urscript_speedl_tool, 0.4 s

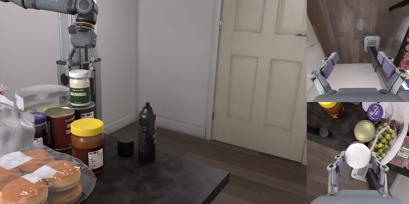R -248 244 1100, -8 94 -33, -97 0 24, 67. L 251 -106 1621, 0 100 0, -56 0 -83, 106. Camera 472, 1 30 95, 100 -2 0

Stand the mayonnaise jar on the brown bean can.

speedl(in_tool([-0.001, 0.001, 0.002, 0.00, -0.01, 0.00]), a=5) # right
rq_move(41) # right
speedl(in_tool([0.000, 0.000, 0.000, 0.00, 0.00, 0.00]), a=5) # left
rq_move(0) # left
